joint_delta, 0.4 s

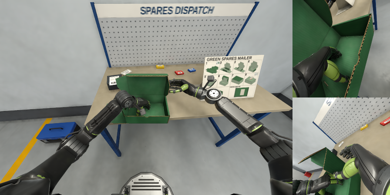R joints 40 51 -43 93 123 -29 22, 557 -142 167, -1 98 -17, 100 1 -1, 63, tips 15 6 124, 21 84 126, 4 84 125, -13 85 122, -27 87 109. L joints 38 18 -43 105 36 -80 10, 482 18 17, 1 0 -100, -74 67 -1, 79, tips 15 0 124, 21 -94 125, 4 -94 125, -12 -95 122, -27 -95 107. Torso joints 441. Base. Head 0 45. Camera 102 -2 532, 71 0 -71, 0 -100 0

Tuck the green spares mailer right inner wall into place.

R429564599517544409362519t500492500i500510500m500510500r500510500l500507498 L479510497532489495515494t501494501i500501500m499500501r500500500l500500500 B500500500 E500500
